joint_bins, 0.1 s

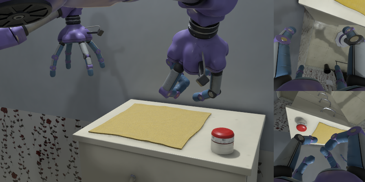R joints -4 111 92 -67 72 79, 587 -532 195, 40 34 -85, 15 89 43, 20, tips 0 -22 177, 34 0 132, 0 17 159, -34 0 132. L joints 81 -14 32 60 -148 145, 772 70 159, 1 -3 -100, -32 -95 3, 195, tips 0 110 179, 110 0 179, 0 -110 179, -110 0 179. Camera -75 -865 404, 77 58 -27, 59 -80 -3

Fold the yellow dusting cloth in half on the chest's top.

128 120 126 137 118 119 29 128 128 128 128 128 128 128 129 129 128 128 128 128 128 128 128 128 128 255 128 128 128 128 128 128 128 128 128 128 128 128
